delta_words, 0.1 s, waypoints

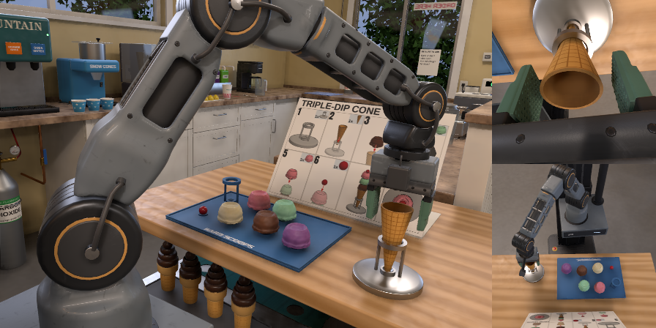R 267 247 614, 0 100 0, 84 0 -54, 71. Base. Camera 374, 1 26 96, 100 -4 0

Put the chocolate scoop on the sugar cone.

R up 5 tipaway 0 B501500500
